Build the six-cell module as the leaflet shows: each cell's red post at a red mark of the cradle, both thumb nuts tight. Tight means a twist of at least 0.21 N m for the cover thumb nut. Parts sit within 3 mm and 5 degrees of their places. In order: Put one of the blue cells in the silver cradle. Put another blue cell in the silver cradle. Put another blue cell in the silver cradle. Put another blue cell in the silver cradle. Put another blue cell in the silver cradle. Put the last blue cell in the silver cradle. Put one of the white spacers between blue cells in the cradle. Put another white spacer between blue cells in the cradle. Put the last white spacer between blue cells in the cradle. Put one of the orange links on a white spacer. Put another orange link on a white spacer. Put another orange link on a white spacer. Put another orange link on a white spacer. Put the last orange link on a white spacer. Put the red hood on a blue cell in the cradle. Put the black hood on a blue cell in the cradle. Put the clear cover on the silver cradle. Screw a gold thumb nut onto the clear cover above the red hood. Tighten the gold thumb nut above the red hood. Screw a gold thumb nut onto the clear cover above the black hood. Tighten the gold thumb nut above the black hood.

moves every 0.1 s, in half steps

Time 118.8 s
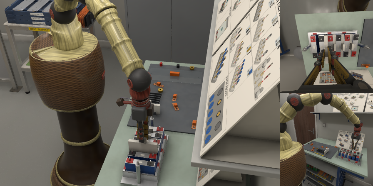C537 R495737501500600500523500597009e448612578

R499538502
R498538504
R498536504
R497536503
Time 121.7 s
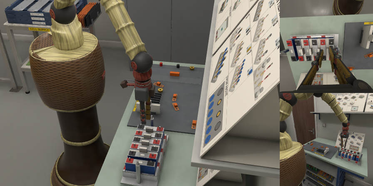C537 R498736535500600499522501597022e449596596

R508496637
R510496637
R510496637
R509496635
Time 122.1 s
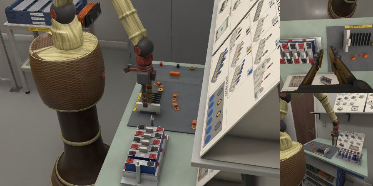C537 R500736563500600498522502597022e450588611

R509498630
R507502610
R505510583
R503526547
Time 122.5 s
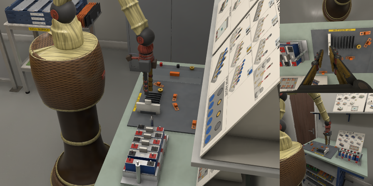C537 R502737585500600498522502597022e451584622

R499542522
R500538504
R498522499
R497506501
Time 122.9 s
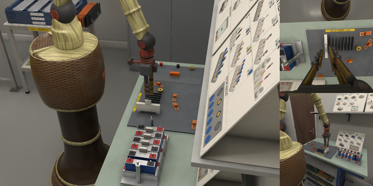C537 R503745588500600499522501597022e454588621

hold
R498496504500498500500
hold
R499498502
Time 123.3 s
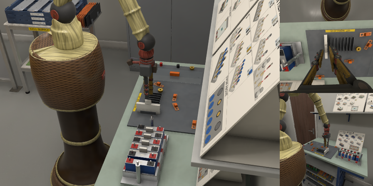C537 R502745588500600500522500598022e455589621

hold
hold
R497496501
R496498500
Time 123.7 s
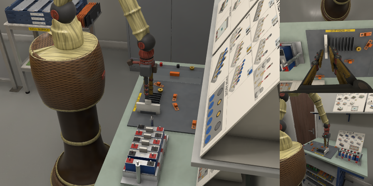C537 R502745588500600500522500598022e455589621

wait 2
R499496502
hold
R499500502
R497508501500502500500
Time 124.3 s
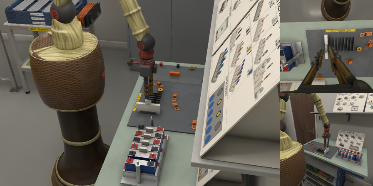C537 R502746588500600500522500598022e455589620

R496522500
R496538500
R497542503
R498532504
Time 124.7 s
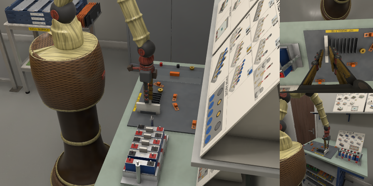C537 R502754588499600500522500597022e458594618

R499514502
hold
hold
R497496503500502500478
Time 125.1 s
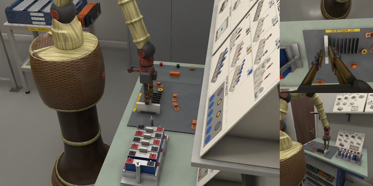C537 R502755588500600500523500597022e459595617

hold
hold
hold
hold
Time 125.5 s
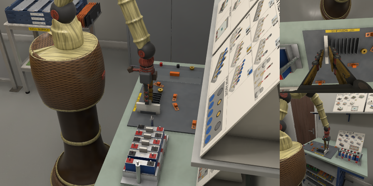C537 R502755588499600500523500597017e459595617

hold
hold
hold
hold
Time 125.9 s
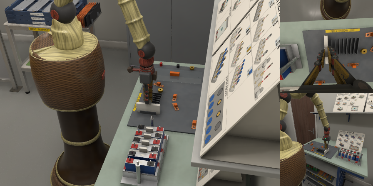C537 R502755588499600500523500597009e459595617

hold
hold
hold
R499486502
R499468502
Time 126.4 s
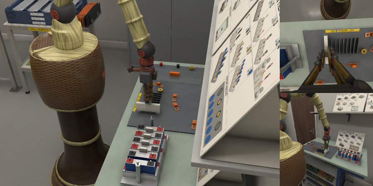C537 R502754588499600500523500597009e459595617

R499430502
R496396498
R496374483
R493374462500500500500
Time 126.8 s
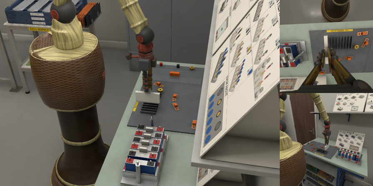C537 R501733585500600499523500597009e450583623

R493396425
R491424396
R490460373
R487484364
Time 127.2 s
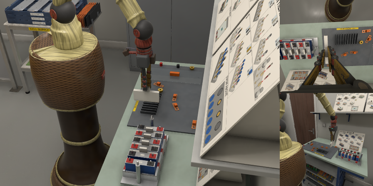C537 R500720564500600500523499597009e443579618

R484496362
R484496362
R483496364
R482498366
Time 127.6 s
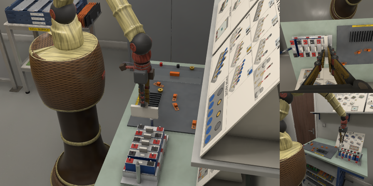C537 R497720535500600501523499597009e444587603

R482498366
R485498365
R485498365
R485500369
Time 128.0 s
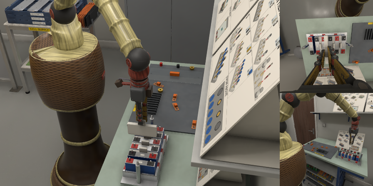C537 R494720507500600501523499597009e445599587

R487510390
R490524417
R492540453
R497548481
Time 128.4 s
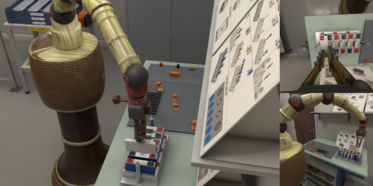C537 R493726491500600500523500597009e446612576

R498540499
R498524504
hold
hold
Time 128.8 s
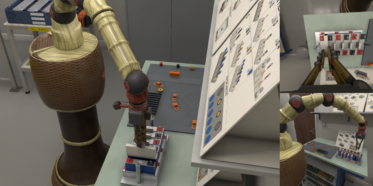C537 R493731491500600499523501597009e446615574

hold
hold
R497500503
R496506505
R496518505
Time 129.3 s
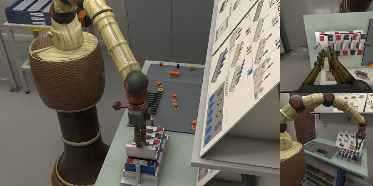C537 R492732491500600500523500597009e446616574

R498528504
R498536504
R499538502
R497540503
